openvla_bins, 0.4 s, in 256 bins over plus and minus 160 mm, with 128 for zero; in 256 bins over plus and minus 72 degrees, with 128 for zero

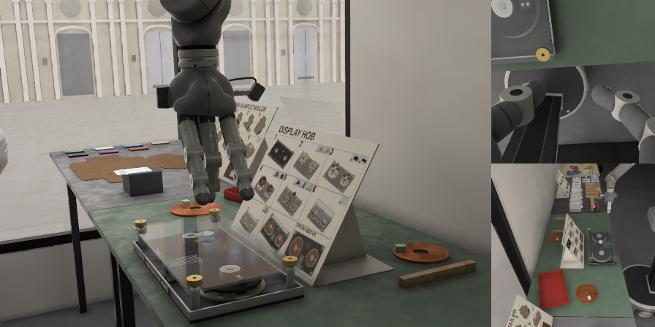R -64 31 868, 3 98 19, 29 17 -94, 46, tips 0 -40 176, 30 125 157, 0 29 178, -30 125 157. Base. Camera 1292, -4 -98 -19

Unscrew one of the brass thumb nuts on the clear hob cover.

122 149 144 132 207 143 60 128 130 127 128 128 127 128 127 128 128 128 127 128 128 128
